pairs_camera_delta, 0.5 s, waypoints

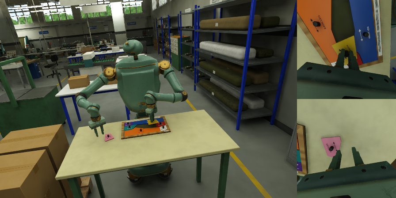R -363 260 1290, 10 91 40, -80 31 -52, 34. L 32 171 1398, 9 92 39, 44 -39 81, 13. Base. Camera 768, -9 -92 -39

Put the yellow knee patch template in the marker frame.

R: position x=+0 y=+0 z=+0 | L: position x=-20 y=+8 z=+2 rotation rx=+0.7 ry=+10.3 rz=+4.4 grip=-13 | base forward=+0 left=+0 turn_left=+0.0
